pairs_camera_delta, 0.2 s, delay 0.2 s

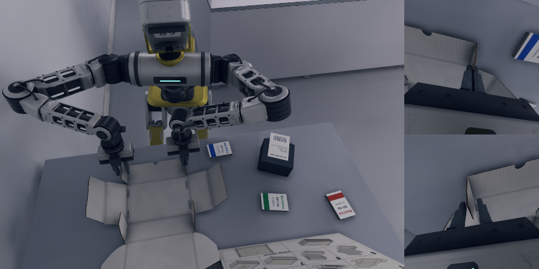R -289 135 909, 2 74 67, 99 -13 11, 26. L -66 102 931, 1 70 72, 99 -13 11, 2. Base. Camera 887, 1 -57 -82

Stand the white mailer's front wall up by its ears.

R: position x=+2 y=+9 z=-11 rotation rx=-5.4 ry=+0.7 rz=-0.6 grip=+1 | L: position x=+3 y=+12 z=-14 rotation rx=+15.7 ry=-1.7 rz=+1.5 grip=-2
